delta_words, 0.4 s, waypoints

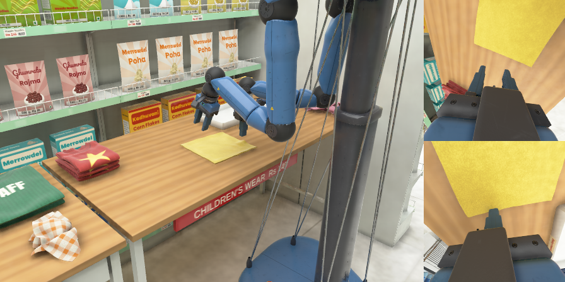R 133 599 1473, -5 100 7, -63 -8 77, 0. L -50 502 1339, -26 93 27, 65 38 -66, 40. Base. Camera 1454, -1 40 92, 100 1 0

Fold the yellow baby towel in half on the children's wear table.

R right 2 down 36 near 2 tipnear 2 tipright 2 L right 0 B500500500
